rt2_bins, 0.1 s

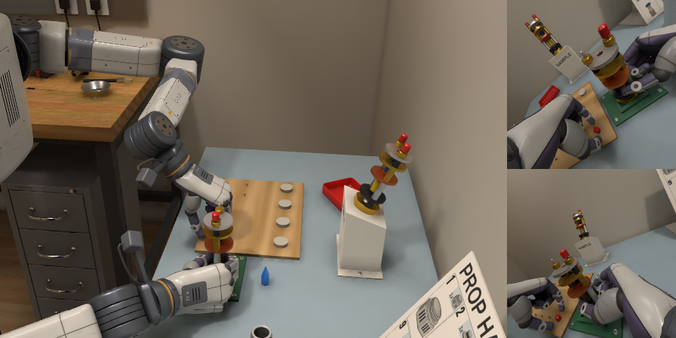R 539 -107 864, 5 93 -36, 99 -1 12, 7, tips 22 31 123, 17 63 125, 6 43 72, -10 41 63, -21 39 57. L 509 -4 847, 2 0 -100, -100 1 -2, 14, tips 15 -26 124, 15 -66 126, 6 -43 70, -10 -40 65, -22 -39 58. Base. Camera 677 -840 1475, -9 86 -50, 99 11 1

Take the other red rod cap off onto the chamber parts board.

0 128 128 128 128 128 128 239 128 131 127 128 126 128 128 128 128 128 128 128 128 128 128 128 128 135 128 128 128 227 128 128 128 128 128 128 128 128 129 128 128 129 128 128 128 128 128 128
